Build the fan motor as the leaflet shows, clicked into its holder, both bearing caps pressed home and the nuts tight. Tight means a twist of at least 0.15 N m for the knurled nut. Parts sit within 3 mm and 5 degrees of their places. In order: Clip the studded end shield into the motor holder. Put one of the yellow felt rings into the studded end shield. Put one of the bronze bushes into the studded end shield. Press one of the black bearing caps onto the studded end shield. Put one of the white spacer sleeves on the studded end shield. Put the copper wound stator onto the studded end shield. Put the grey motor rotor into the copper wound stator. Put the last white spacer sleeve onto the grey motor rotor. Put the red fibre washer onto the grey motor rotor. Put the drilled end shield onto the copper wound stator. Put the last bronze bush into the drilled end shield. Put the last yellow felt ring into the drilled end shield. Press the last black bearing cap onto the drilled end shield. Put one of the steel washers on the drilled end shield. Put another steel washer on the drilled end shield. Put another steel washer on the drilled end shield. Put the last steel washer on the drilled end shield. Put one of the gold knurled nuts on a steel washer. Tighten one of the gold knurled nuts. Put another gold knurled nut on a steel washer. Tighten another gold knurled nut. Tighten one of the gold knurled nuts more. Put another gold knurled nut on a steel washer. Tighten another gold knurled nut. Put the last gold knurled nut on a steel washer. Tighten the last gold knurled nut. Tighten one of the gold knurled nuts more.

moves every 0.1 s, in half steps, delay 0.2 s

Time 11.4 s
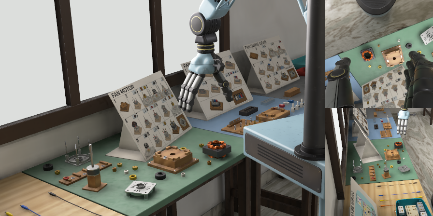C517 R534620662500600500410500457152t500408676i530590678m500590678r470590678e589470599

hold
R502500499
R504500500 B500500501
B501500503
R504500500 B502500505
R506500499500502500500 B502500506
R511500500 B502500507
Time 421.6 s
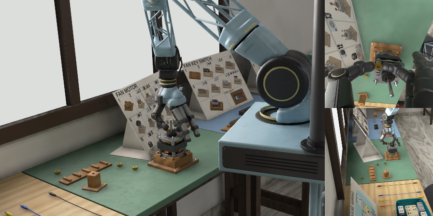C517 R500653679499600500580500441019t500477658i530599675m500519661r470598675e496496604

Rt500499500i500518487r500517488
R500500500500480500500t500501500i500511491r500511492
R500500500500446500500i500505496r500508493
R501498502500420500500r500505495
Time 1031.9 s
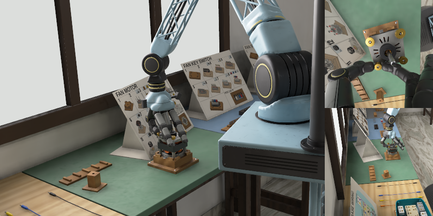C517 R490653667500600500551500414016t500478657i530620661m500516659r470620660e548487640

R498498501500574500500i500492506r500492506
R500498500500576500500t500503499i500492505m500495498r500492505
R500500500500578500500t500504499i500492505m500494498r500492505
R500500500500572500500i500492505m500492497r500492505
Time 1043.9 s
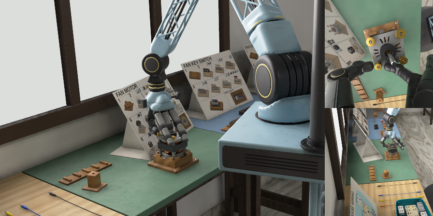C517 R490653667500600500553500415025t500475658i530624657m500523660r470625657e549487640

Rt500503500m500497500
Rt500505500m500495500
Rm500495500
Rt500499500m500495500
Rm500498500
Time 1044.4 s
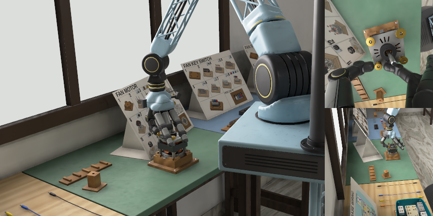C517 R490653667500600500552500415019t500478658i530624657m500520660r470625657e549487640

Rt500501498i500499501m500497498
Rt500505497i500494505m500494496r500496504
Rt500507497i500493506m500492496r500491507
R500498500500518500500i500492506m500492496r500491507
R500498500500548500500i500492506m500491496r500492506
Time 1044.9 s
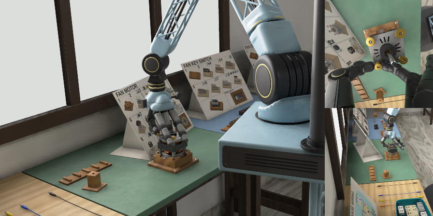C517 R490653667500600500552500415016t500478657i530621660m500517659r470622659e549488640

R500498500500570500500t500506498i500492506r500492506
R502500499500576500500i500492505r500492505
R502500499500576500500i500492505r500492505
R502498499500578500500i500492505r500492505
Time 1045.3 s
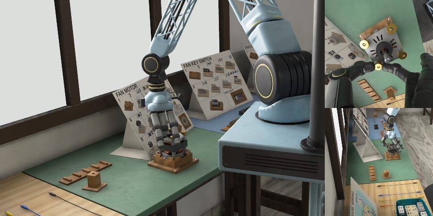C517 R490653667500600500517500401015t500479658i530611667m500517659r470611668e544486636

R502498499500560500500i500492505r500492505
R502500499500528500500i500492504r500493504
hold
Ri500495502
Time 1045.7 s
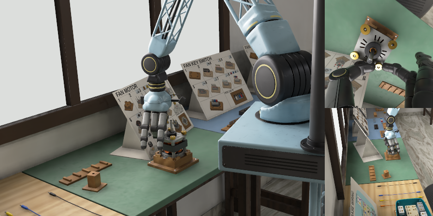C517 R490653667499600500469500405015t500479658i530602673m500517659r470601674e539484632

hold
Rt500503499i500499500m500495498
Rt500501500i500502499m500499500r500501500
Rt500499500m500501500
hold
Rt500499500m500501500r500499500
R500500500t500498500
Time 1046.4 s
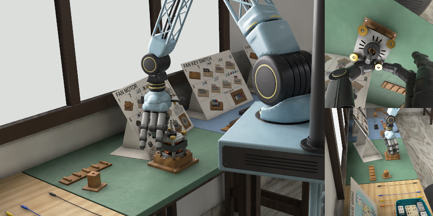C517 R490653667500600500468500405018t500478658i530598675m500519660r470600675e539484632

Rt500496499m500504499
Rt500496499m500503499
Rt500498500i500506497m500503500r500507496
Ri500516491r500516490
R500500500500482500500i500520488r500516490
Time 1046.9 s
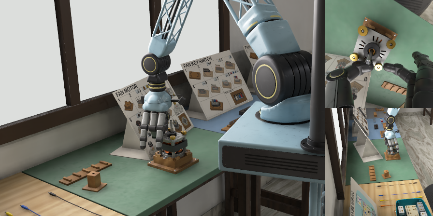C517 R490653667500600500468500405025t500474657i530599674m500522659r470600674e539484632

R500500500500452500500t500501500i500517488r500515489
R500500500500430500500i500511492r500511491
R500498500500424500500i500506495r500508493
R500500500500424500500i500504497r500505496
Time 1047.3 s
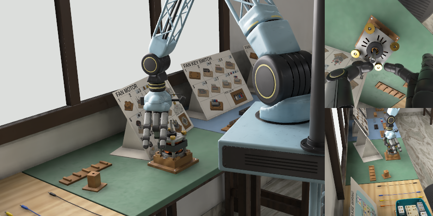C517 R490653667500600500499500400025t500474658i530620661m500522660r470619661e543485635

R500500500500424500500i500502498
R500500500500440500500r500501499
R500500500500472500500i500501498
R500500500500494500500i500504496
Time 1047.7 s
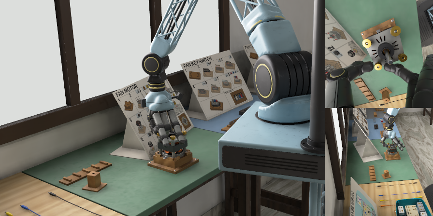C517 R490653667500600500550500413025t500475657i530622659m500523660r470624657e549488641

Ri500503497
Ri500503497
Rt500503500i500504497m500497500
Rt500505500m500495500
hold
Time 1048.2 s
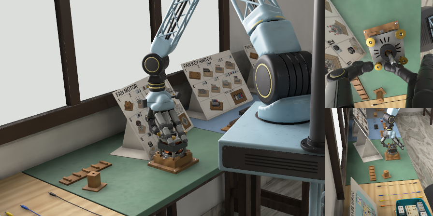C517 R490653667500600500552500415023t500475657i530621661m500522660r470624657e550488641

Rt500504500m500495500
Rt500498500m500495500
Rt500500499i500499501m500497499r500499501
Rt500503498i500495505m500495497r500495504
Rt500506497i500493506m500492495r500493506
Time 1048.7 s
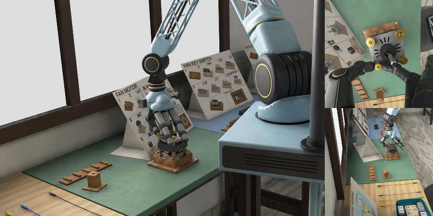C517 R490653667500600500552500415016t500477658i530624657m500517660r470624657e550488641

R500500500500518500500i500491507r500492506
R500500500500548500500t500506498i500491507m500491496r500492506
R500500500500570500500i500494504r500492506
R500498500500576500500r500492505
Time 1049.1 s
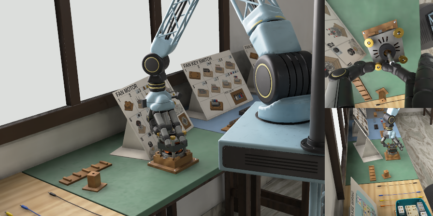C517 R490653667500600500538500407014t500479657i530611668m500516659r470615664e548487639

R500498500500578500500i500499500r500492505
R500500500500578500500r500492505e462490469
R500500500500558500500r500492505e469492475
R500500500500528500500i500505497r500492504e486496489
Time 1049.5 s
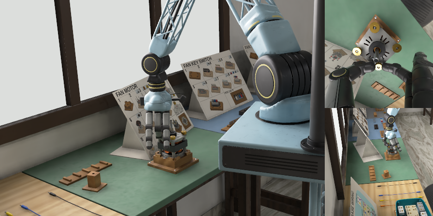C517 R490653667499600500480500402014t500479657i530603673m500517660r470605671e540485634

Rr500492504e497500497
hold
hold
Rt500503499i500499500m500495498r500499500
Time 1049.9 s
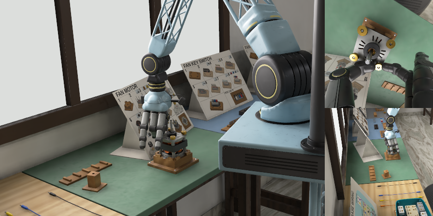C517 R490653667499600500468500405014t500479657i530607671m500517660r470596676e539484632

Rt500501500i500498501m500499500r500502499
Rt500499500m500501500
Ri500499501
Rt500499500
Rt500498500i500500501m500501500
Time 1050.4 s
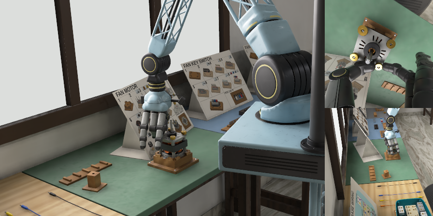C517 R490653667499600500468500405016t500479658i530606672m500518660r470597675e539484632

Rt500495500i500501500m500504500
Ri500501499
Rt500497500i500507495m500504500r500507496
Rt500500501i500513491m500502500r500516491
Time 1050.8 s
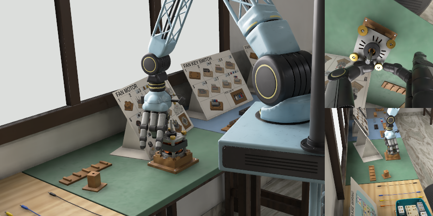C517 R490653667500600500468500405022t500476658i530603673m500521660r470597675e539485632

R500498500500482500500t500501500i500514490r500520488
R500500500500452500500i500512491r500517488
R503500501500430500500i500508493r500511491
R500500500500424500500i500505495r500507494
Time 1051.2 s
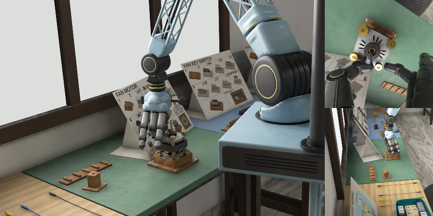C517 R490653667500600500478500402025t500475658i530617664m500523660r470615665e541485634

R500500500500422500500i500504497
R500500500500422500500i500503497
R500500500500442500500i500504496r500501499
R500500500500474500500
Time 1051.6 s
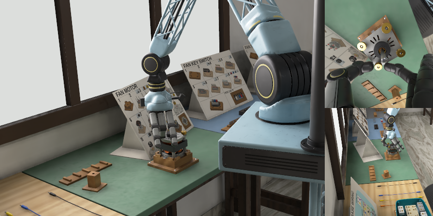C517 R490653667500600500535500406025t500475657i530622660m500523660r470624658e548487639

hold
hold
hold
hold
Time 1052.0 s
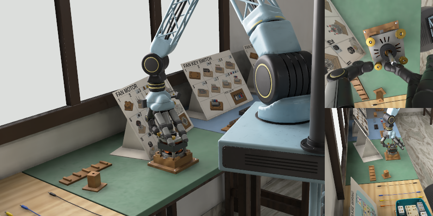C517 R490653667500600500552500415025t500475657i530624657m500523660r470624657e549488641

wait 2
Rt500503500m500496500
Rt500505500m500495500
Rm500495500
Rt500499500m500495500
